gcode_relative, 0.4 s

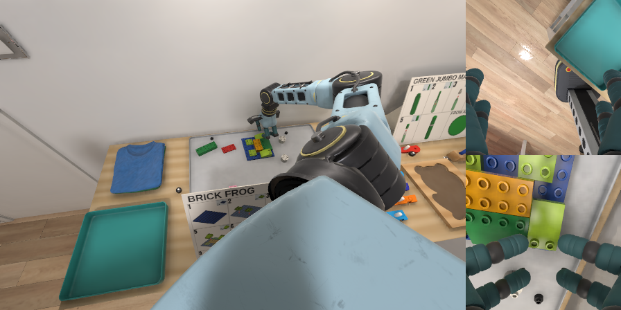R 370 -579 39, -2 -2 -100, 89 -46 -1, 23, tips 19 -19 109, 19 19 109, -19 20 109, -19 -20 109. L 456 341 370, 0 0 -100, 0 -100 0, 112, tips 19 66 131, 19 -66 131, -19 -66 131, -19 66 131. Base. Head -48 55. Camera 101 -54 677, 38 -43 -82, -74 -67 0

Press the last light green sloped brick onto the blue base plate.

T1 G91 G1 X12.5 Y3.1 Z0.1 A0.2 B-0.4 C29.9 S7.9
T1 M100 (thumb) 0.0 6.9 0.0
T1 M100 (index) 0.0 -7.0 -0.1
T1 M100 (middle) 0.0 -7.2 0.0
T1 M100 (ring) 0.0 7.2 0.0
